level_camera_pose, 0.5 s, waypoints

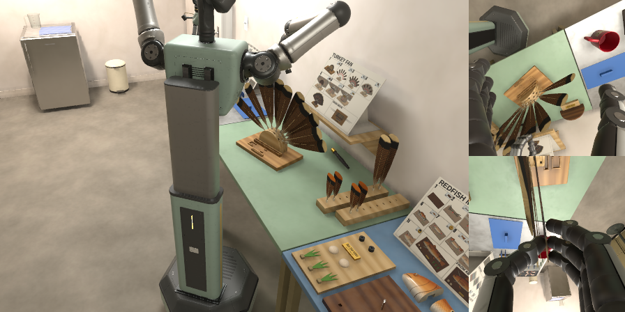R 194 718 1838, -30 93 23, -76 -9 -65, 0, tips 0 -10 145, 23 8 146, 0 8 147, -23 8 147. L -161 557 1944, 0 100 -1, 15 0 99, 126, tips 0 76 145, 23 -74 147, 0 -74 147, -23 -74 147. Base. Camera 1120, 1 54 84, 100 -1 0
R548679710470593523424491435000t500500500i500500500m500500500r500500500 L460639736500600499515500599126t500500500i500500500m500500500r500500500 B500500500

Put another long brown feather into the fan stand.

R548679710470593523424491435019t500491500i500510500m500510500r500511500
